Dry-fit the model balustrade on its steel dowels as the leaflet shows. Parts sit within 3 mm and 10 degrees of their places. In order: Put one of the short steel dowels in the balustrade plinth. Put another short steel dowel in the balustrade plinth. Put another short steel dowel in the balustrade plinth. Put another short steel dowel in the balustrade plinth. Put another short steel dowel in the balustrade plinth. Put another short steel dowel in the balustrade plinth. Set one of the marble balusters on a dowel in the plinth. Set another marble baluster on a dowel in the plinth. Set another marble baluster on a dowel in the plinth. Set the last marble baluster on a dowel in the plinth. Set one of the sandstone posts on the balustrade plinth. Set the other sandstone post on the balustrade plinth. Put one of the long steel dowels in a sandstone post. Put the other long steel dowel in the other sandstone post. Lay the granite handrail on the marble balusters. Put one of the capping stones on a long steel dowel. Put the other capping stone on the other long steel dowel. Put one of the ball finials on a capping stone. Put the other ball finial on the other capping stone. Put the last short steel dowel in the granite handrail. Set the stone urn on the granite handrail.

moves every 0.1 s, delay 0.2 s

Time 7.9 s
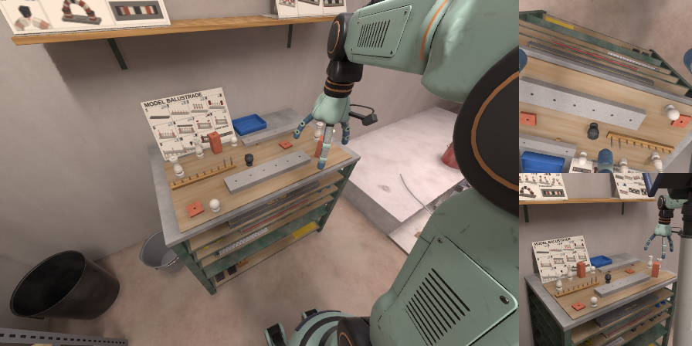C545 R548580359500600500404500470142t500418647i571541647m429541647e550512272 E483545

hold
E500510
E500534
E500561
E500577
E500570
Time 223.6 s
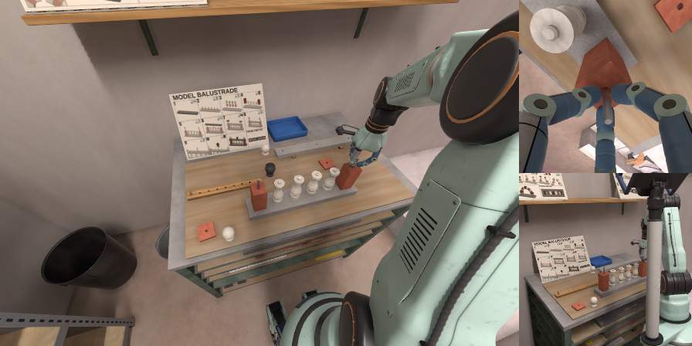C549 R590619365503600502579497561022t500481646i517510646m484509646e562518290 E486550

hold
hold
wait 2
R501497500
R501492500
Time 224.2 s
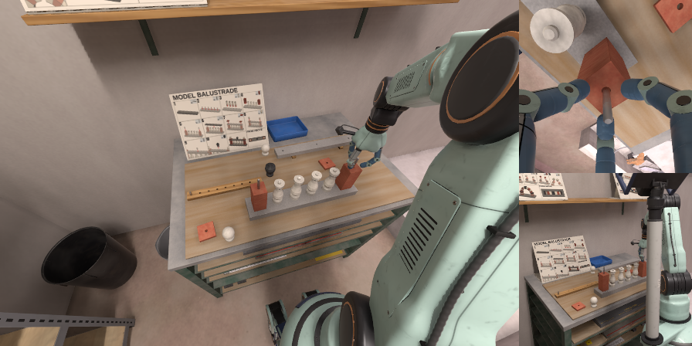C549 R590619365503600502579497561034t500475646i522512647m478513647e562518290 E486550

R500484500499500501500
R500479500t500499500
R499477502499502501500
R498478504499505502500t500497500i502502500m498501500
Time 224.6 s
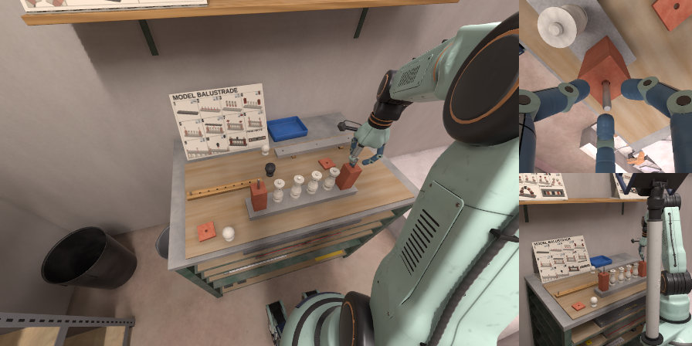C549 R590614365502600502579498561034t500475646i522512647m478513647e562518289 E486550

R498487509499509501500
R498498513499514500500t500496500i504503500m496502500
R497505516499517500500
R497507517500517500500t500496500i504502500m496502500
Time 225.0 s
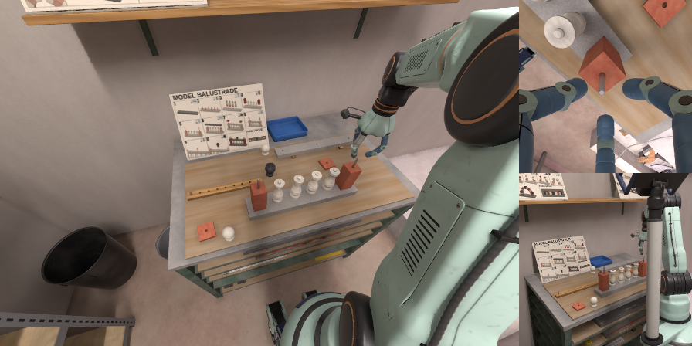C549 R589607367500600500585499552038t500472646i523514647m477513647e562518288 E486550

R497507517501517500500m497502500
R497507516501518500500t500496500i504502500m496503500
R498507516500518500500m497502500
R498507517500518500500t500495500i504502500m496502500
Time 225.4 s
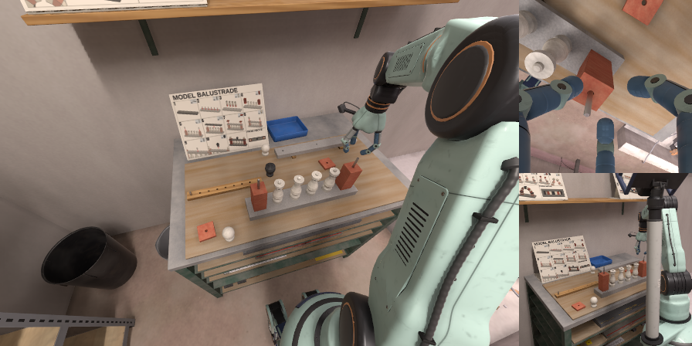C549 R588610375500600500596500528047t500468646i527516647m473516647e563521294 E486550

R497507517500518500500t500497500
R497508517501518500500t500495500i504502500m496502500
R497507517501517500500t500497500
R498507516500517500500t500496500i504503500m496503500
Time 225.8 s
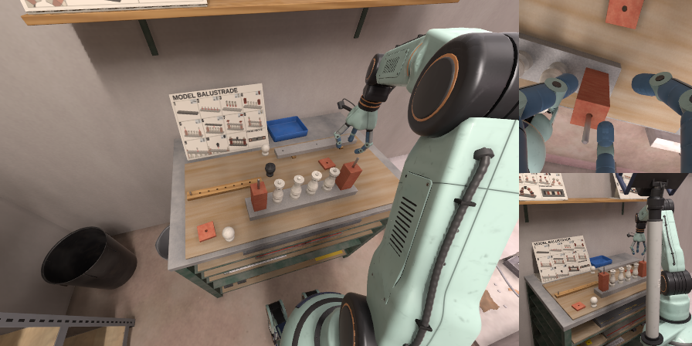C549 R587613383500600500600500498058t500463646i531518647m468518647e564526302 E486550

R498507516500517500500t500497500m497502500
R498507517501517500500t500496500i505503500m496503500
R497507517501518500500
R497507517500518500500t500495500i505502500m496502500
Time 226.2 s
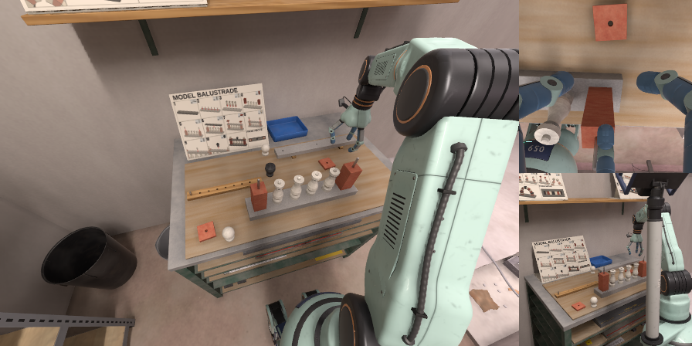C549 R586616390500600500596500472067t500458646i535521647m464521647e565531309 E486550

R497507517500518500500
R497507517501517500500t500495500i504502500m495502500
R497507517501517500500
R497507517500518500500t500496500i504502500m495503500
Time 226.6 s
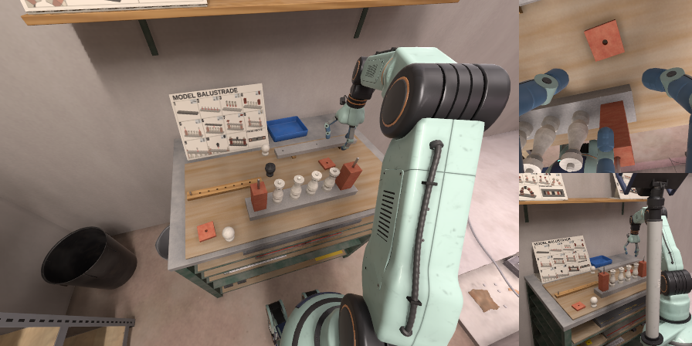C549 R584619397500600500585500447076t500454646i540523647m461523647e565537315 E486550

R496508517500518500500i503502500m497502500
R496510518501518500500t500495500i504503500m496503500
R496512519501518500500i503502500m497502500
R495515520500517500500t500495500i504502500m496502500
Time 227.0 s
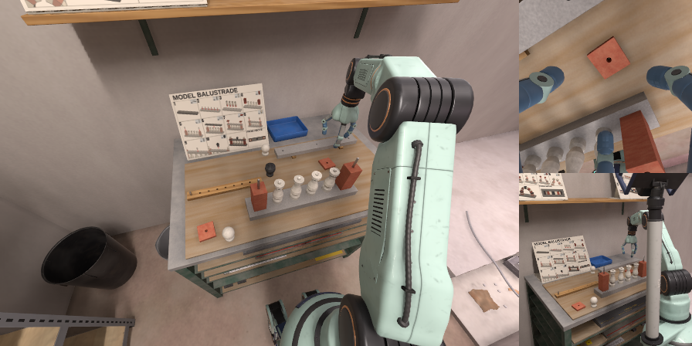C549 R583622404500600499570500429084t500450646i543525647m456525647e566542320 E486550

R494519523500517500500i503502500
R493524525500518500500t500496500i504502500m496502500
R491529527501517500500t500497500
R490532527501516500500t500497500i503502500m497502500
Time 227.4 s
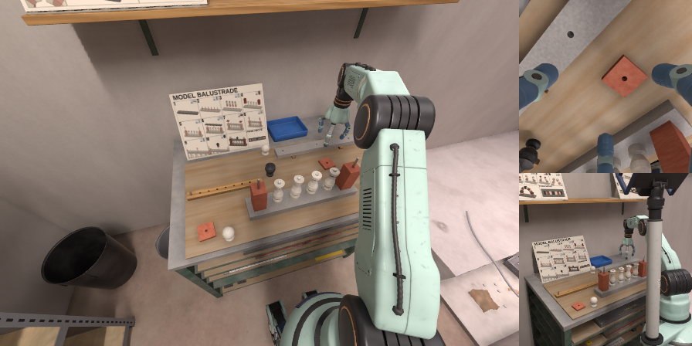C549 R581629413500600499549499413094t500445646i547527647m453527647e566553328 E486550

R492531522501513500500
R495529515500509500500
R498525508
R501520503501501500500
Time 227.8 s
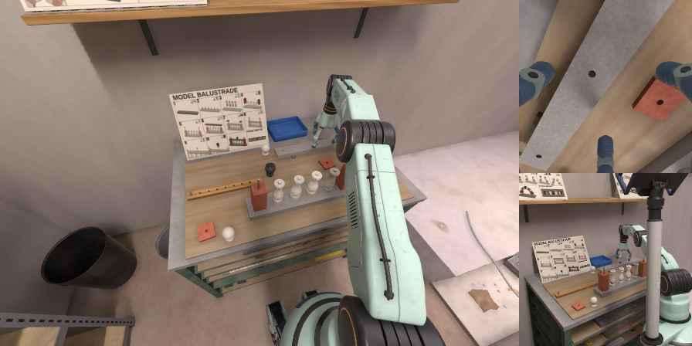C549 R577644424500600499527499404101t500442646i550529647m450529647e566578338 E486550

R501516500
R501515499
R500513500
R500510501
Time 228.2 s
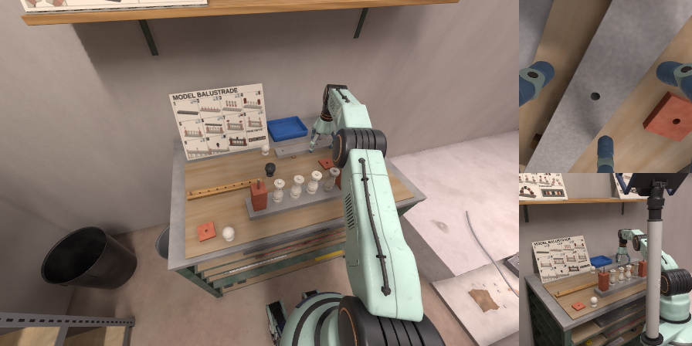C549 R577652425500600500526500403101t500441646i550529647m449529647e566580339 E486550

R500506500
hold
hold
Rt500507500i496498500m504498500
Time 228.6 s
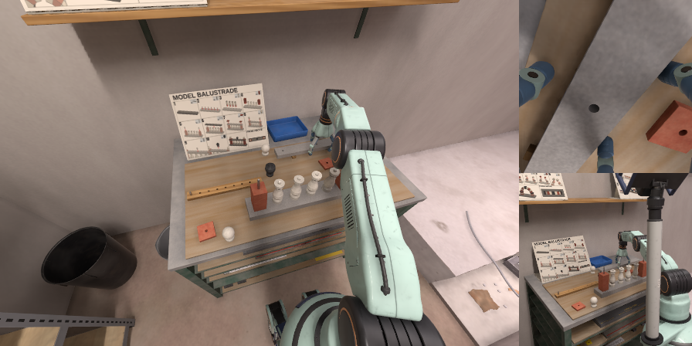C549 R577655425500600500526500404101t500441646i550529647m449529647e566581339 E486550

hold
Ri496498500
Rt500501500i496497500m504498500
Ri496497500m504498500
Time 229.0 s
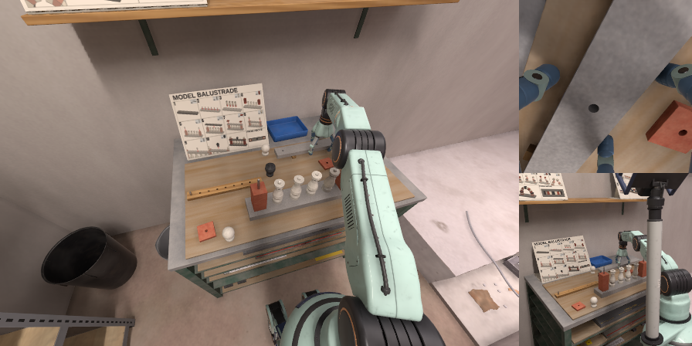C549 R577655425500600500526500404091t500448646i547527647m453527647e566581339 E486550

Rt500501500i496497500m504498500
Rt500504500i496498500m504498500
Rt500505500i496498500m504497500
Rt500505500i496498500m504497500
Rt500505500i496498500m504497500
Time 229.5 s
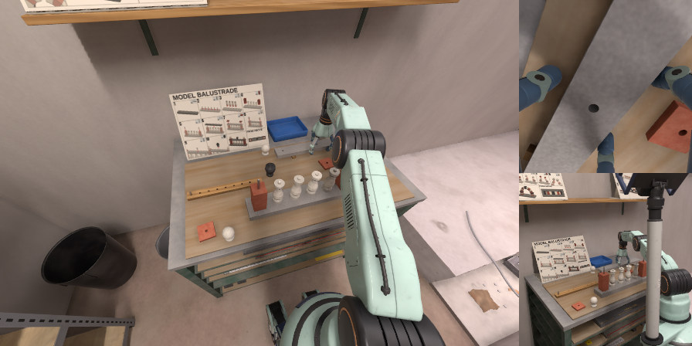C549 R577655425500600500526500404084t500449646i543525647m457525647e566581339 E486550

Rt500505500i496497500m504497500
Rt500505500i496497500m505497500
Rt500505500i496497500m500500499
Rt500499500i495497500
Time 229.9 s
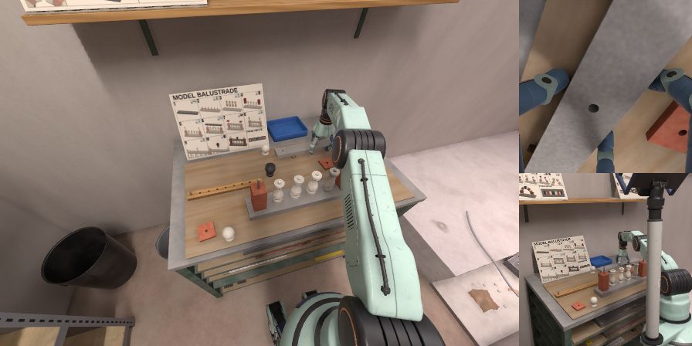C549 R577655425500600500526500404074t500455647i539523647m461522647e566581339 E486550

Rt500499500
Ri496496500
Ri496496500
Ri495496500
Ri495496499
Ri495495499
Ri495495499
hold
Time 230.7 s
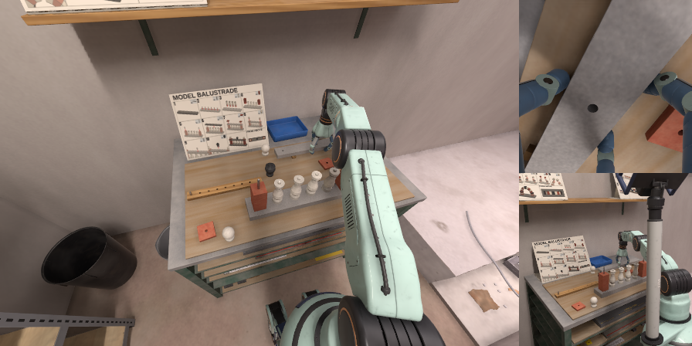C549 R577655425500600500526500403069t500455647i532521647m461523646e566581339 E486550

hold
Ri495495499
hold
Ri499497499
Rt500504499i496495498m504497500
Rt500508499i491492497m509495499
Rt500509498i488490496m511493498
hold
Rt500511498i491489497m506494499
Rm504494499
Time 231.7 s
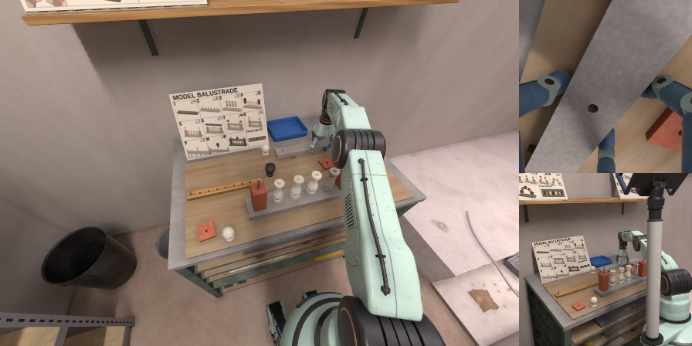C549 R577655425500600500526500403061t500457646i527521646m467521646e566581339 E486550

Ri494489497
Rt500510498m503493499
hold
Ri495488497
hold
Rt500515498i491485496m506490498
Rt500525493i479478488m519482492
Rt500536486i467471477m532475482
Rt500537485
Rt500534488i484473486m516477489
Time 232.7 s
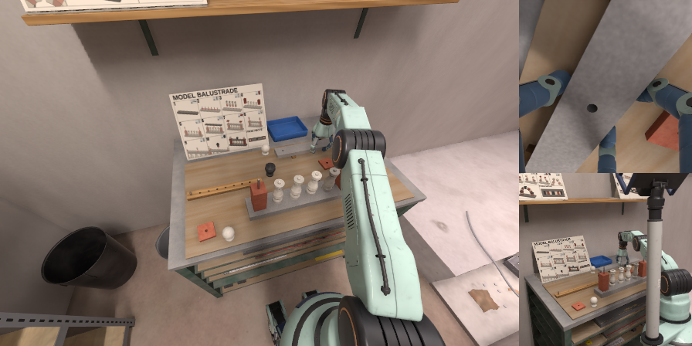C549 R578655424500600500526500403049t500457646i516519643m478519644e566581339 E486550

Rt500529491i500476495m497481498
Rt500522494i510479500m487485502
Rt500517496i513484502m484489503
Rt500514497i513488502m484492503
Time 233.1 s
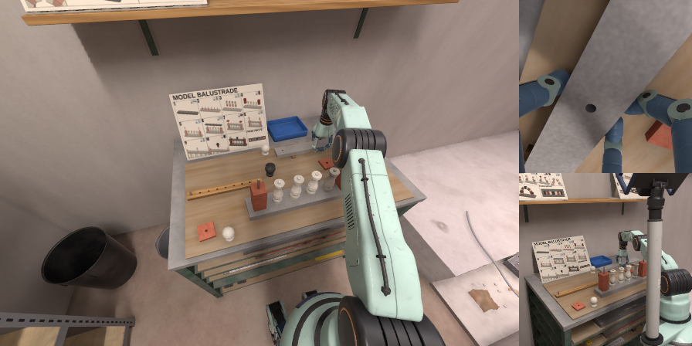C549 R578655425500600500526500404043t500457646i510518642m485518642e566580339 E486550

Rt500513498i511489501m489493501
Rt500518496i505484498m496489498
Rt500528492i496479494m506483495
Rt500533489i490476490m513480492
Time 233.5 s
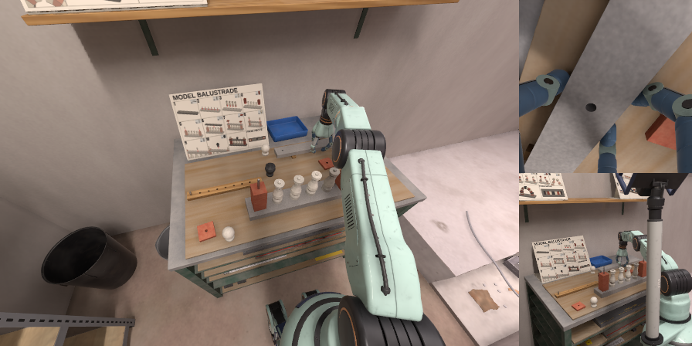C549 R577655424500600500526500403054t500456646i520519645m472519645e566581339 E486550

Rt500536487i488474489m514479491
R499497502t500530490i490474490m512479492
R499495502t500529491i493475491m509480493
R499492502t500528492i495475493m507481494
R500489501t500528492i497476493m505481495
R500488500i497477494m504482495
